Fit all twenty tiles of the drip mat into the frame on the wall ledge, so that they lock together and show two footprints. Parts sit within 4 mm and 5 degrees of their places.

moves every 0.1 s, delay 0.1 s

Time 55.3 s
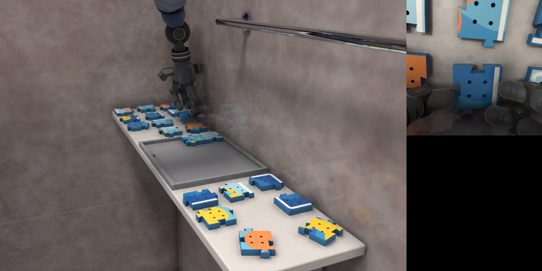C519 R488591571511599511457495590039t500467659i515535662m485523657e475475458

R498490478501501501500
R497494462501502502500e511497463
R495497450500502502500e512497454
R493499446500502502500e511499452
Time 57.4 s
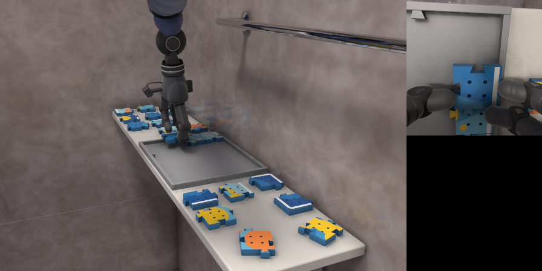C519 R482592514503599511465490593039t500467659i515535662m485522657e482474402

R500502500
R499503500
R498504500
hold
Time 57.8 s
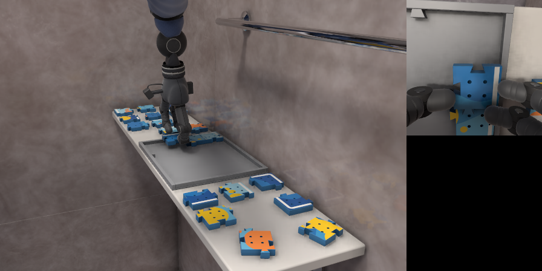C519 R482594514503599511465490593039t500467659i515535662m485522657e483475402

hold
hold
R499497500t500505498i500492497
R499496500t500500499i500499500
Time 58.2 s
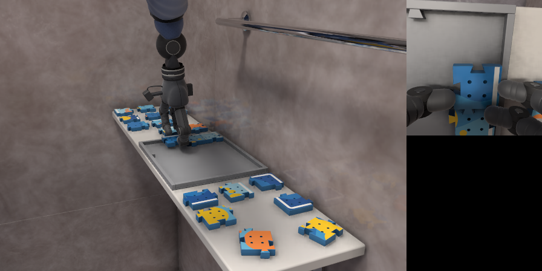C519 R482595514503599511465490593039t500467659i515535662m485522657e483476402

R499495500t500498500i500502503m500502500
R499495500t500497500i500503505m500503500
R500493500t500495501i500505508m500507500
R500491500t500495503i500503505m500511505
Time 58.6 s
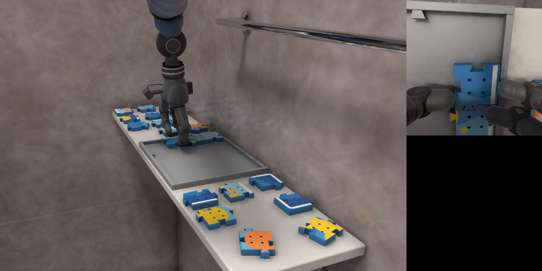C519 R482593514503599511465490593042t500466659i515537664m485524657e483475401

R499488500i500500499m500511506
R500485498i500497494
R505484486501500498500t500500501i500497495e497492480
R512486470502499497500m500502501e494492464
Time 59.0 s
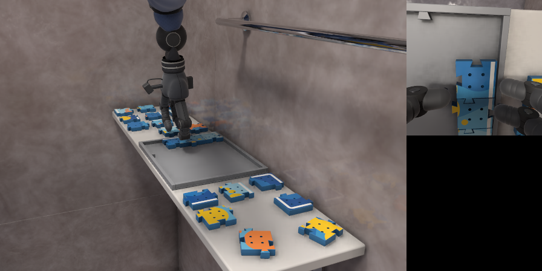C519 R482589513503599512465490593053t500461662i515538666m485535663e482473400

R519493456502499496500e492497450
R524500449502499495500e490504443
R525503446502499494500e488508441
R523502447502499494500e485509440
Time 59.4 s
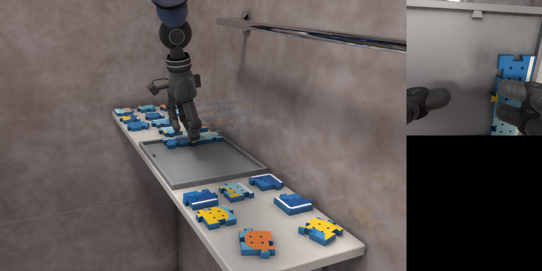C519 R490586496509599515463490593052t500462662i515537664m485537664e479471380

R523502446502499494500e482510440
R524501446502499494500e479511441
R524501447502498494500e477513444
R524501449502499495500e475513446
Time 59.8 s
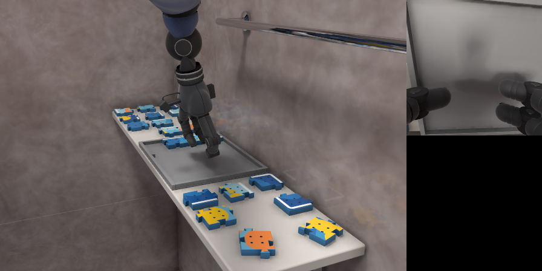C519 R501587473517597518461490591052t500462662i515537664m485537664e471474355

R523501450502499495500e473513448
R522501451502499494500e472515451
R519501457502499495500e473514456
R514502464502500496500e477512466
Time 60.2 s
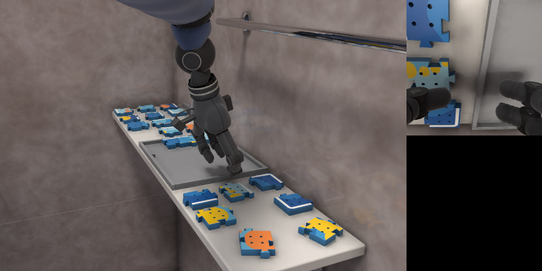C519 R512588451524595522458489590052t500462662i515537664m485537664e459479333

R508504477501500497500
R502505489
R500503497
hold
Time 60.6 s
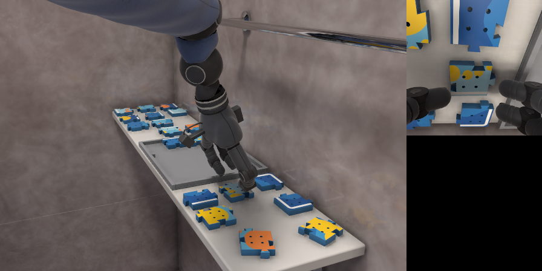C519 R516590440527593524457489590052t500462662i515537664m485537664e453483323

hold
hold
hold
hold
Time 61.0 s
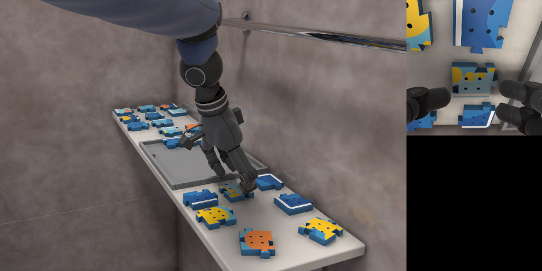C519 R516591440527593524457489590052t500462662i515537664m485537664e453483323

R498498502
hold
hold
hold
R499502499
